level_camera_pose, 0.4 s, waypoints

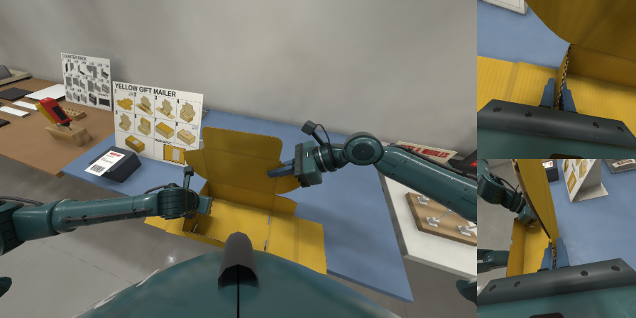R 95 359 309, -77 60 20, 25 0 97, 3. L -120 516 313, 14 84 53, 97 0 -26, 10. Base. Head 0 45. Camera 540, 0 71 71, 100 0 0
R524590327423560520525500597003 L470629328514584553597500474010 B500500500 E500500

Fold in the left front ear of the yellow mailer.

R523590324423561520526501597000 L470629328514584552597500475010 E499500
